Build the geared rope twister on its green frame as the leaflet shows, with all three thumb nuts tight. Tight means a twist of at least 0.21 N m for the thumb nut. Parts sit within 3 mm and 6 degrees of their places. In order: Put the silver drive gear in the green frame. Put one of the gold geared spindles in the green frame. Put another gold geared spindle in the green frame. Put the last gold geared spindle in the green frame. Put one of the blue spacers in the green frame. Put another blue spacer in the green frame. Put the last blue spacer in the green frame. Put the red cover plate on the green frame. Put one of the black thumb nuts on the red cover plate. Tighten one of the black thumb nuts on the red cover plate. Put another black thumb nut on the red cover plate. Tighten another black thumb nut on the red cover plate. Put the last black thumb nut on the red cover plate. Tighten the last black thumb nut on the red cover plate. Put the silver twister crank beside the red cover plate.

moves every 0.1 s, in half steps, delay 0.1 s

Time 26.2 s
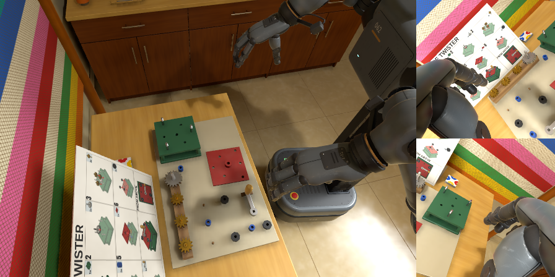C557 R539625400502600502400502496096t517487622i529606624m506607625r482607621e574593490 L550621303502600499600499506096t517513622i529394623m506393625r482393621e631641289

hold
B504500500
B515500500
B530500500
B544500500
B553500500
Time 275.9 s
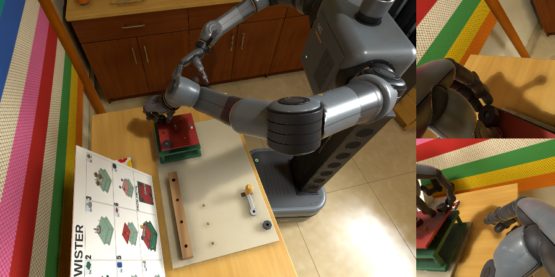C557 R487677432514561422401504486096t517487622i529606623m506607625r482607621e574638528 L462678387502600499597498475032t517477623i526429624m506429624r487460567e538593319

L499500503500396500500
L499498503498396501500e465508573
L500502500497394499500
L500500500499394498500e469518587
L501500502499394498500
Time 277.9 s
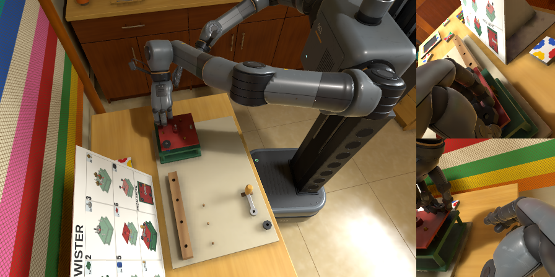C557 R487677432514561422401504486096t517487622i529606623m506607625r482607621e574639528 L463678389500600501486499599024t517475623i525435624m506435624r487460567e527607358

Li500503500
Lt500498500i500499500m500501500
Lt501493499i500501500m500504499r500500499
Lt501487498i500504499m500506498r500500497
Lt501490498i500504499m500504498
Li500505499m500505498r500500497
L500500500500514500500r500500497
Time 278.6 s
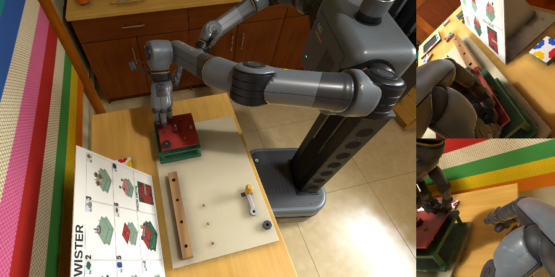C557 R487677432514561422401504486096t517487622i529606623m506607625r482607621e574639528 L463678390500600501486499599020t517472623i525436624m506436624r487460564e527607358

L500498500500530500500t500491498r500500497
L500498500500552500500m500506499r500500497
L499500498500570500500r500500497e506464442
L499500498500578500500t500490497i500506498m500506498
L502500499502580499500t501488497m500507497r500499498
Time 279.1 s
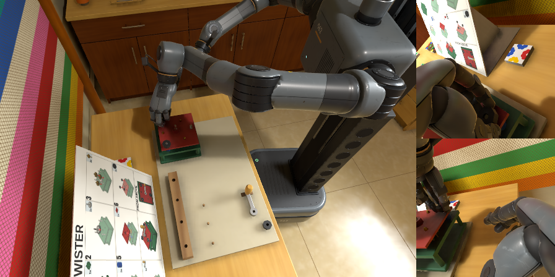C557 R487677432514561422401504486096t517487622i529606623m506607625r482607621e574639528 L463678389501600500537499593020t517473623i525437624m506437625r487460559e527600347

L502500499502580499500t501487496e517470433
L500500500500580500500t501487497r500499499
L500498500500580500500r500499499
L501498497502580499500e525484435
L499500498503580501500
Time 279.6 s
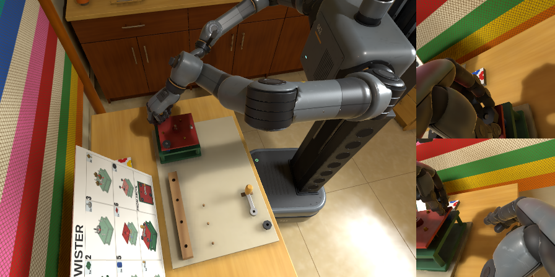C557 R487677432514561422401504486096t517487622i529606623m506607625r482607621e573639528 L463678388502600499590498543019t517472623i525436624m506437624r487458557e533594329

L499500498503580501500r500499499e526490444
L499498498500580500500
L499500498500580500500
L499500498502580499500e519488474
L499500498502578499500
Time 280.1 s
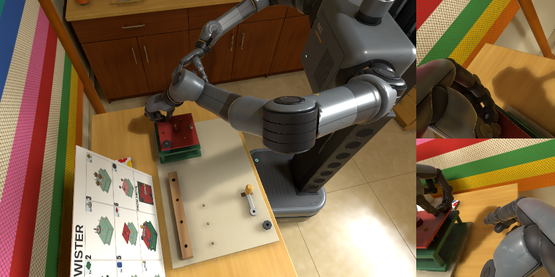C557 R487677432514561422401504486096t517487622i529606623m506607625r482607621e574639528 L463678387502600498595498469019t518472623i525436624m506437624r486457556e538592318

L499500498502568499500
L499500498502554499500
L497500499500546500500
L497500499500548500500e496538486
L497500499500554500500e498582466
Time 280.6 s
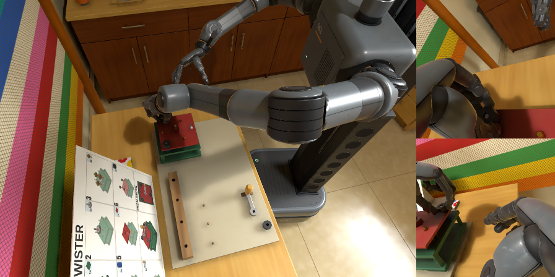C557 R487677432514561422401504486096t517487622i529606623m506607625r482607621e574638528 L462678387500600498566498425019t518472623i525437624m506437624r486457556e538591319

L498498497500558500500e496592474
L499498498500566500500
L497500499500574500500t499488497m500506498
L497500499502580499500
L497498499502580499500
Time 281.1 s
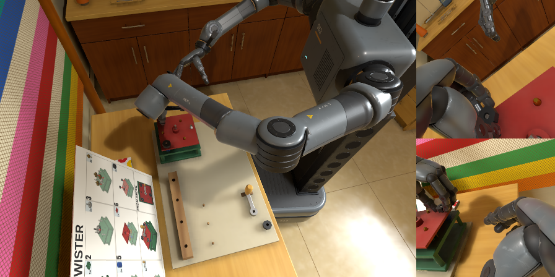C557 R487677432514561422401504486096t517487622i529606623m506607625r482607621e573639528 L461678388499600499508499400019t518472623i525436624m506437624r486457556e535611320

L497500499499580498500e464528586
L497500499497582499500
L497498499497572499500
L500498500499554498500
L500500500499532498500
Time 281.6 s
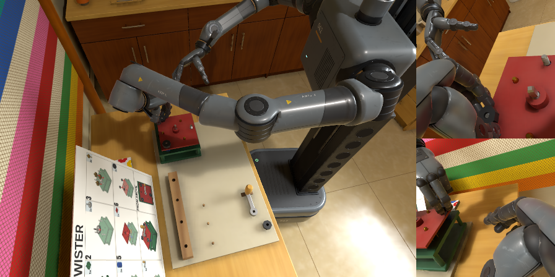C557 R487677432514561422401504486096t517487622i529606623m506607625r482607621e574639528 L461678389499600500445499416019t518472623i525436624m506437624r486457556e527616344

L500498500498514501500
L500498500
hold
Lt498489497
Lt499495499i500503500m500503499
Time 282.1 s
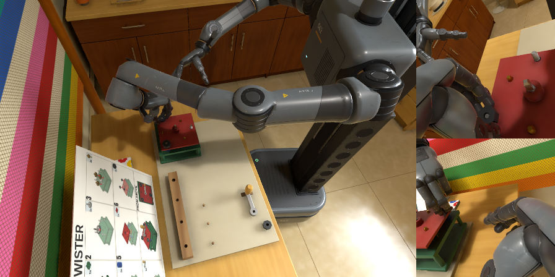C557 R487677432514561422401504486096t517487622i529606623m506607625r482607621e574638528 L461678389498600500440499420019t517472623i525436624m506437624r486457556e527616347

L500500500t500501500i500499500m500499500
hold
Lt500501500i500498500m500498500
L500502500499500498500t500502500i500498500m500498500
Lt500503500i500497500m500496500
L500500500t499505500i500495500m500494500r500501504
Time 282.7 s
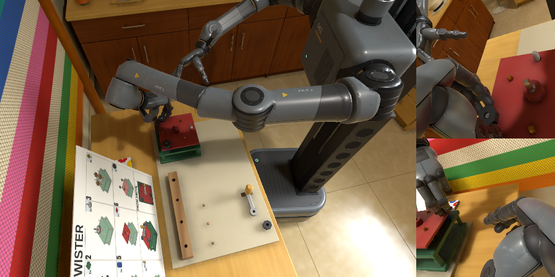C557 R487677432514561422401504486096t517487622i529606623m506607625r482607621e574639528 L460679389498600500440499420026t518475624i525433624m506433625r486457556e527617348

Lt499503500r500502506
Lr500502508
hold
Lr500500504
hold
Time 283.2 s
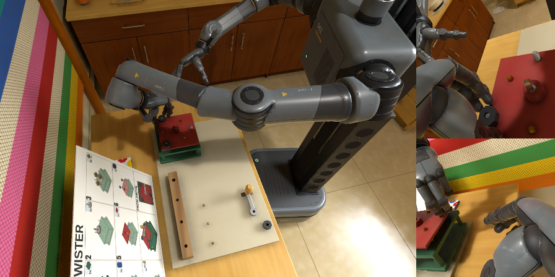C557 R487677432514561422401504486096t517487622i529606623m506607625r482607621e574639528 L460678389499600499440499420033t517478624i526429625m506428625r487460565e527616349

L499500498500478500500e504488460
L499500498500446500500r500500501
L502500496500424500500
L502498496500408500500e537470381
L502498499503400501500
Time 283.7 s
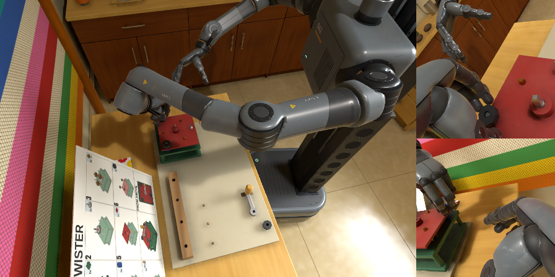C557 R487677432514561422401504486096t517487622i529606623m506607625r482607621e574639528 L460679388499600497487497401033t517478624i526428625m506428625r487459567e531612327

L503498501503404501500e538444425
L502500503501414502500
L501498502501426502500e520426483
L503500501503440501500
L500498500503450501500
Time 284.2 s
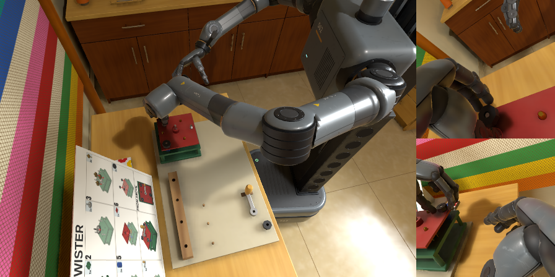C557 R487677432514561422401504486096t517487622i529606623m506607625r482607621e574639528 L461679387501600498558498419033t517478624i526428625m506428625r487459567e538595317

L500500500501456502500e504440526
L501500502501456502500
L503500501500450500500
L503500501500442500500e501512490
L500500500501434502500
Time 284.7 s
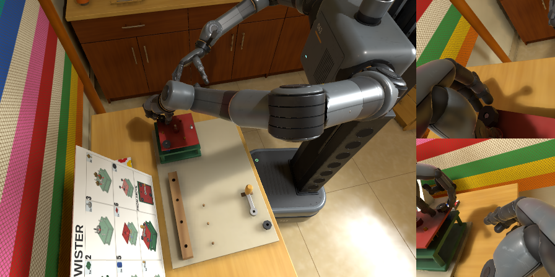C557 R487677432514561422401504486096t517487622i529606623m506607625r482607621e574639528 L462679387501600498588498453033t517478624i526428625m506428625r487459567e539588320

L498498501501424502500
L498500501502410499500e480514529
L498500501500398500500
L499498503498394501500e466506570
L501500502498394501500
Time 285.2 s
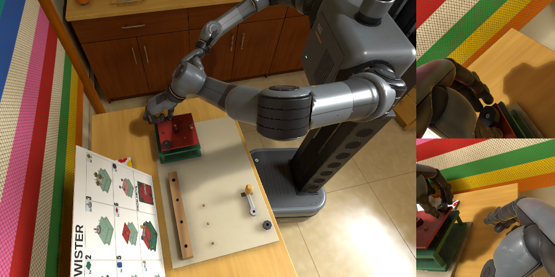C557 R487677432514561422401504486096t517487622i529606623m506607625r482607621e573639528 L463679387502600500594498535033t517478624i526428625m506428625r487459567e533592328

L500498500500394500500e468518586
L500500500499392498500
L501498502499392498500
L502500503499394498500e483542590
L502502503499394498500
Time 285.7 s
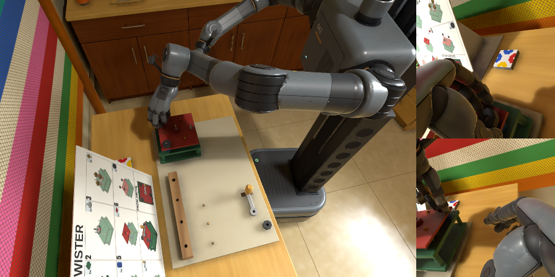C557 R487677432514561422401504486096t517487622i529606623m506607625r482607621e573639528 L463678389500600502522498598033t517478624i526428625m506428625r487459567e527600350

L502502503499414498500
L504502502501456497500
hold
L502498499500498500500
Lt500495500i500504500m500505500
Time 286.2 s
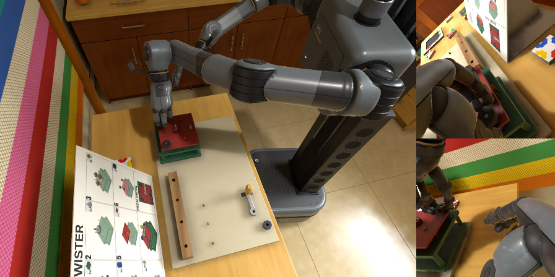C557 R487677432514561422401504486096t517487622i529606623m506607625r482607621e573639528 L463678390501600502482498598033t517478624i526428625m506428625r487459567e527606360

L500500500
Lt500495500i500505500m500505500
Lt500496500i500505500m500505500
Lt500499500i500504500m500505500
Lt500501500i500505500m500506500
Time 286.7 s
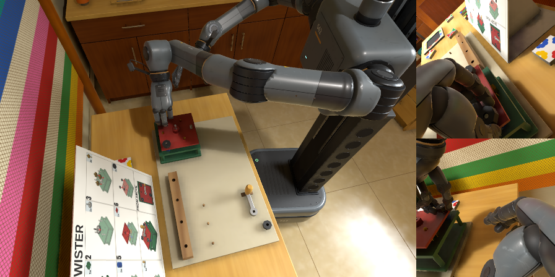C557 R487677432514561422401504486096t517487622i529606623m506607625r482607621e573639528 L463678390501600502482499598022t517473624i525435625m506435625r487459567e527606360

Lt500496499i500501500m500502499
Lt501489497i500503499m500503498r500500498
Lt502483495i500505498m500505497r500500497
Lt502483495i500506498m500506497
Lt501484496i499507498m500507497r500500497
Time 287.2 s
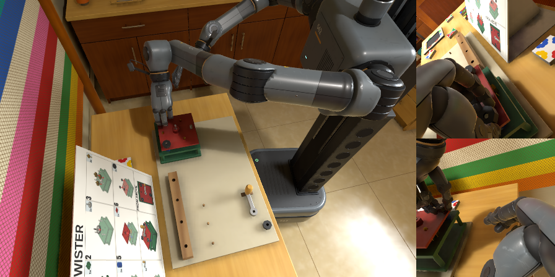C557 R487677432514561422401504486096t517487622i529606623m506607625r482607621e573639528 L463679390501600502482499598019t517471623i525436624m506436625r487459564e527606360

Lr500500497
L499500498500508500500
L500500500500524500500r500500497
L500498500500544500500e501470464
L499498498500564500500
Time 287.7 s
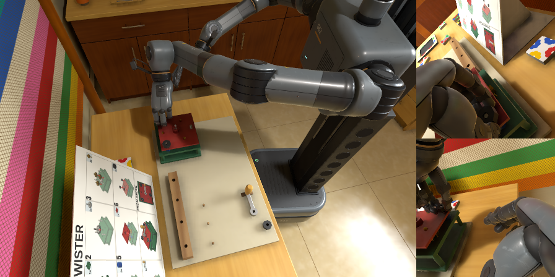C557 R487677432514561422401504486096t517487622i529606623m506607625r482607621e574639528 L463679390501600501500499600019t517471623i525436624m506436624r487459560e527603356

L499498498500576500500r500499497
L501498497500580500500e511462434
L499498498500582500500
L499498498500582500500
L499498498503582501500t502485496r500499499e523474434
